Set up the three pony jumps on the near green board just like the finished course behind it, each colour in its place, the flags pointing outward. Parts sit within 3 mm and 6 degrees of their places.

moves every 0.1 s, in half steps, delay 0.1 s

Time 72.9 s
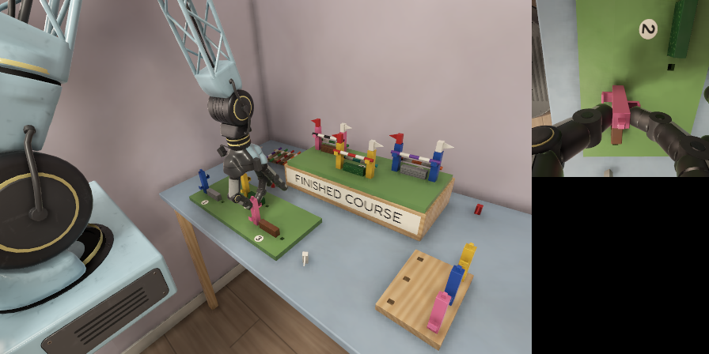C531 R478612409504600504573494568012t500482675i530594676m500517677r470603674e448435375

hold
Rt500516493m500474488
R500500500t500508497m500487495r500503499
R500502500t500499500m500499500r500501500
Rm500501500
Rt500499500
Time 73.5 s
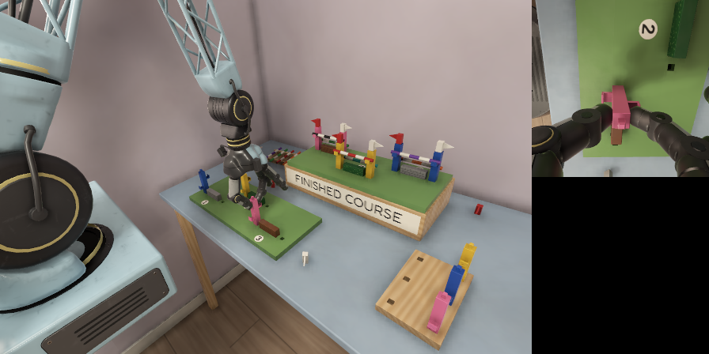C531 R478612409504600504573494568015t500480675i530594676m500518678r470604673e448435375

R500498500t500499500m500500499
R500492500t500498500i500504498m500501500r500503498
R500480500t500494500i500509496m500505500r500507495
R503470497t500492500i500519490m500507500r500512492
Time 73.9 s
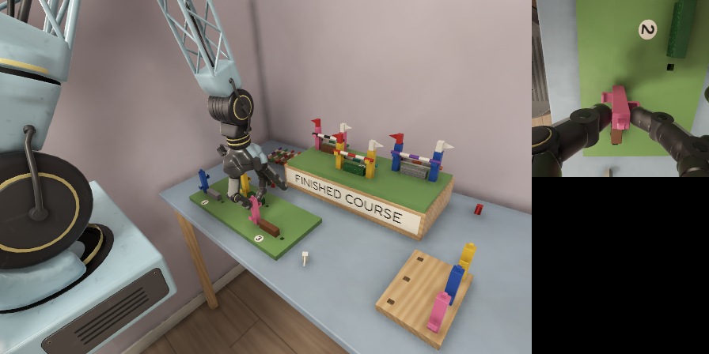C531 R478610409504600504573494568019t500478675i530597674m500520677r470602674e447434374

R516458488500498500500t500494500i500517490r500517488
R533452475500494500500i500516490m500503501
R557462455500486500500i500513491r500509493e506482452
R577478440500476500500i500510492r500505495e517492466
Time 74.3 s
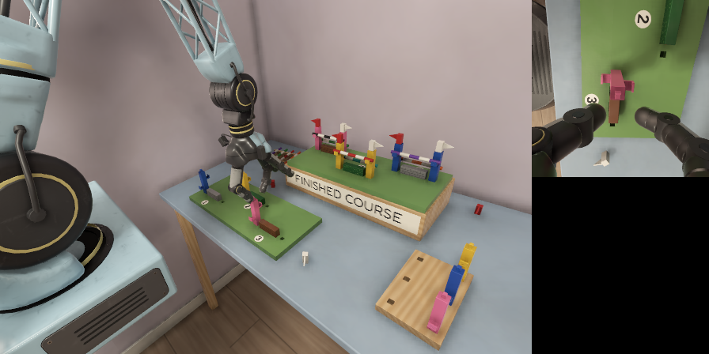C531 R485601403504600505569494572030t500472675i530618662m500526678r470617663e446429364

R582490438499468502500i500506495r500505496e527500477
R578496440499464502500e531504483
R575498443498462499500i500502498r500504496e533506488
R572498444499462497500r500505496e534506487
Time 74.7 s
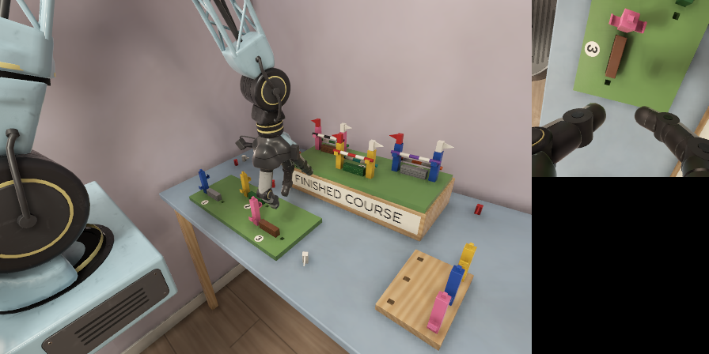C531 R502600391502600505548494588030t500472675i530624657m500526678r470620661e453429359

R572496446498462499500r500505496e540506478
R571498444498460499500r500505496e546508470
R575498443500460500500r500505496e550508465
R575500443500460500500
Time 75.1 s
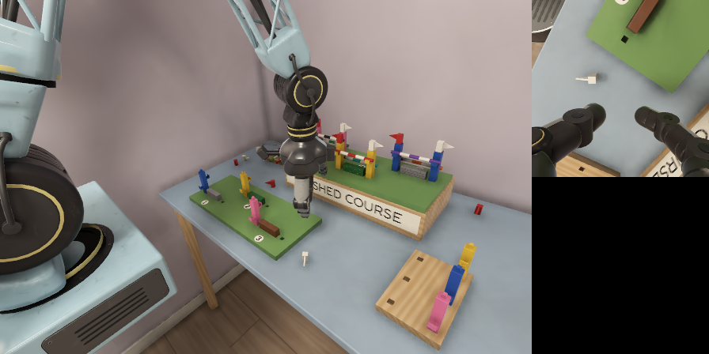C531 R517599379500600505520495598030t500472675i530624657m500526678r470623658e463430353

R580498441498458499500
R585498437498454499500
R588498434500452500500
R593498427501450498500
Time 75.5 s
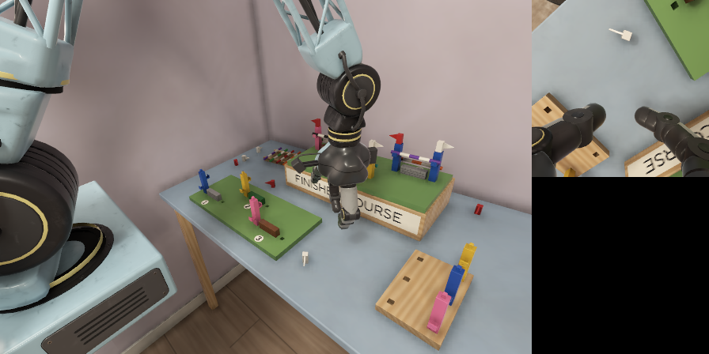C531 R536599365498600505485495599030t500472675i530624657m500526678r470625657e475434343

R597498422499448497500
R602496422498446499500
R602496420498448499500
R599496423501456498500e551530454
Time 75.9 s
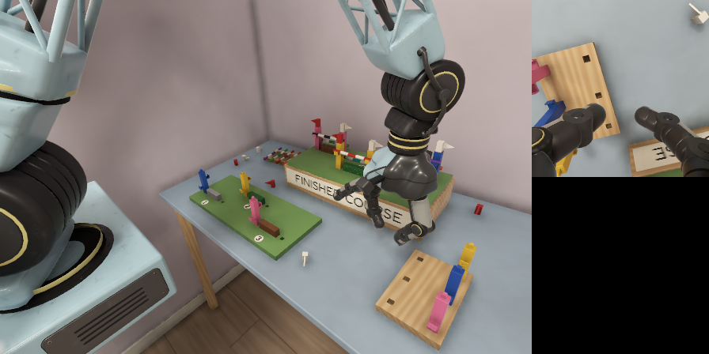C531 R557598349497600503448495585030t500472675i530624657m500526678r470625657e487440332

R590498428501466498500
R575500443499480497500
R558504458499492497500
R535506474
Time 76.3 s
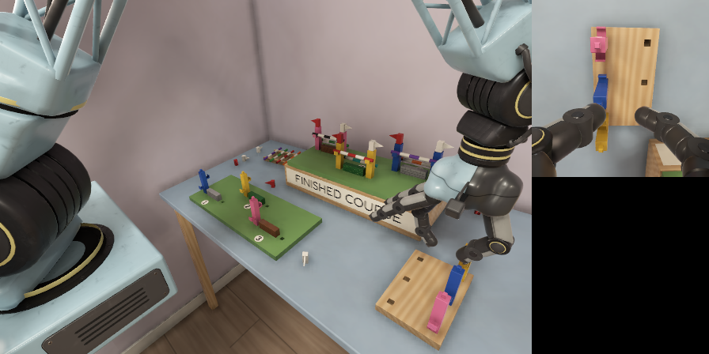C531 R574598336497600503434495575030t500472675i530624657m500526678r470625657e496446324

R519508486498500499500
R509504495
hold
hold
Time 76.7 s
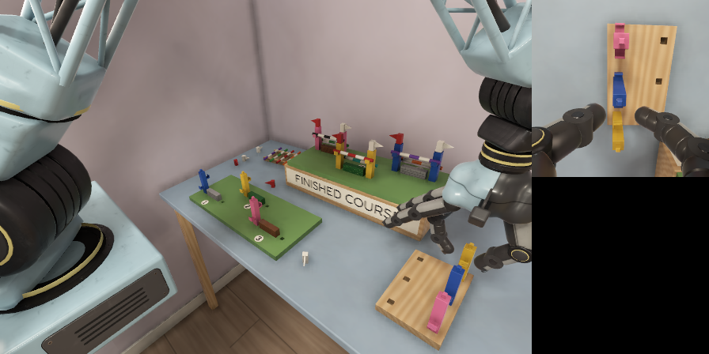C531 R577599334497600503433496575030t500472675i530624657m500526678r470625657e498447324

hold
R500512500500498500500
R497524501500496500500
R499534502501496498500
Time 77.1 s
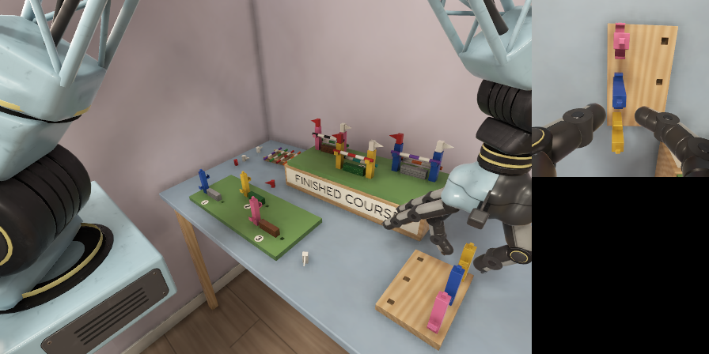C531 R577602334497600503432496574030t500472675i530624657m500526678r470625657e500449324

R500538500501496498500
R500536500
R500532500t500501501m500498500
R500520500t500504501m500494500
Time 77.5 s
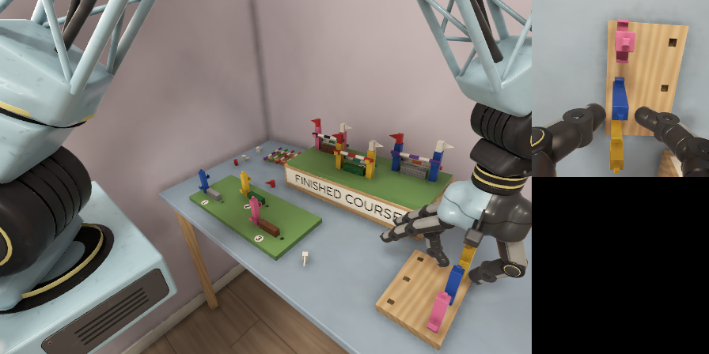C531 R577609334497600503431496572030t500472675i530624657m500525678r470625657e504452323

R500512500t500508501
Rt500505500m500494500
Rt500506500m500494500
Rt500503499m500496499
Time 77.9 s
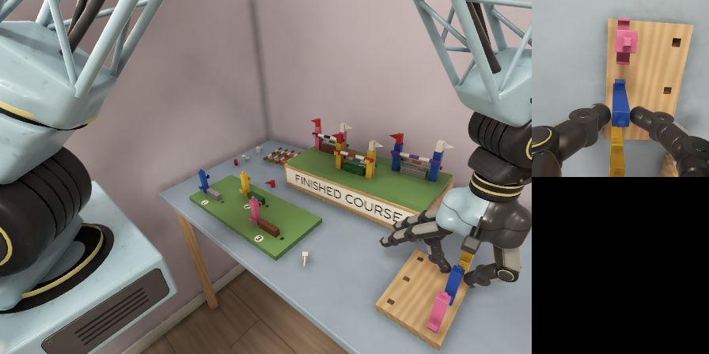C531 R577611334497600503431496572018t500478676i530624657m500519678r470625657e504453323

Rt500510496i500496504m500486494r500496503
Rt500516494i500493506m500477490r500493506
Ri500493506m500478490r500493506
R498498499t500516493i500492506m500476489r500492506
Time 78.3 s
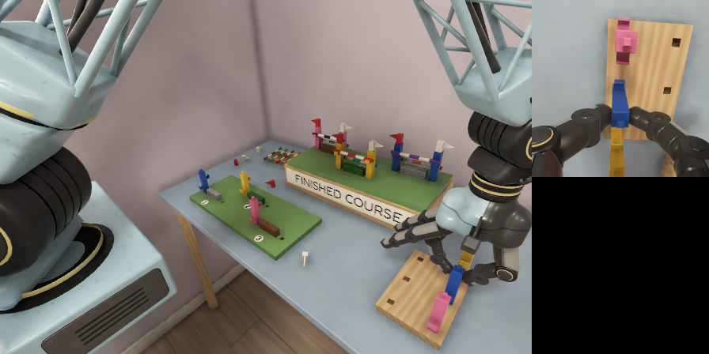C531 R577611334498600503431496572012t500481675i530619662m500516677r470619662e504453323

R499486502i500492506r500492506
R498470505t500515494i500492506m500477490r500492506
R484454521i500492505r500492505
R464448543i500492505r500492505
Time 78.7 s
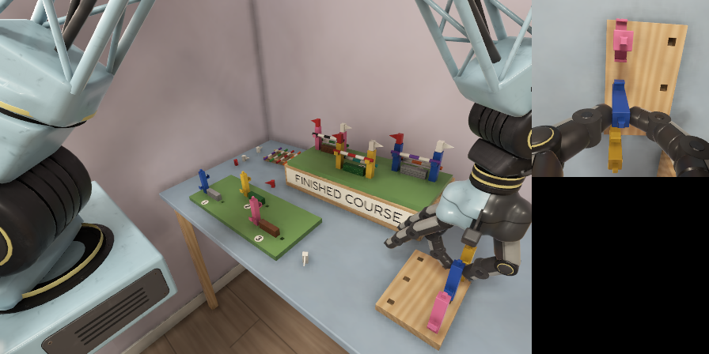C531 R575605336498600503431496572012t500481675i530610668m500516677r470610668e501450324

R442460573499500502500i500492505r500492505
R426480594i500492505r500492505
R418492604t500514494i500492504r500493504e455472557
R413494604e455476559
